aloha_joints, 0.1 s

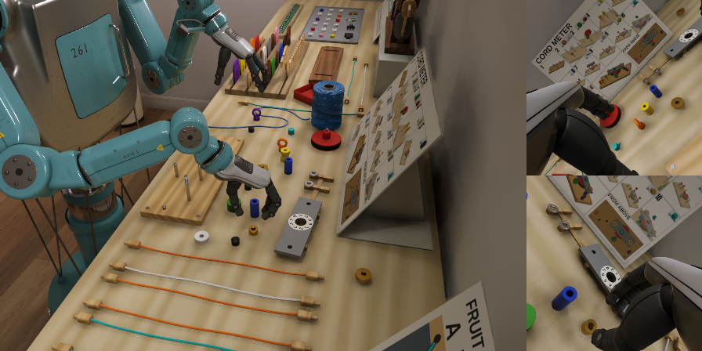R joints 41 24 -34 89 28 -70 15, 577 -174 61, 0 0 -100, 96 29 0, 36, tips 15 21 125, 21 72 126, 4 72 125. L joints 25 -4 -17 132 -10 -115 11, 437 142 181, 0 0 -100, -100 0 0, 96, tips 15 12 123, 21 -106 124, 4 -106 125. Torso joints 325. Base. Camera 814 -808 643, -26 77 -59, 95 31 -1
[0.431, -0.069, -0.296, 2.307, -0.173, -2.005, 0.188, 1.00, 0.015, 0.012, 0.123, 0.021, -0.106, 0.124, 0.004, -0.106, 0.125, 0.708, 0.414, -0.592, 1.555, 0.491, -1.216, 0.263, 0.37, 0.015, 0.021, 0.125, 0.021, 0.072, 0.126, 0.004, 0.072, 0.125, 0.325, 0.000, 0.000, 0.000]

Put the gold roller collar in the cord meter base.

[0.431, -0.069, -0.296, 2.307, -0.173, -2.005, 0.188, 1.00, 0.015, 0.012, 0.123, 0.021, -0.106, 0.124, 0.004, -0.106, 0.125, 0.702, 0.411, -0.594, 1.545, 0.487, -1.202, 0.260, 0.38, 0.015, 0.021, 0.125, 0.021, 0.072, 0.126, 0.004, 0.072, 0.125, 0.325, 0.000, 0.000, 0.000]
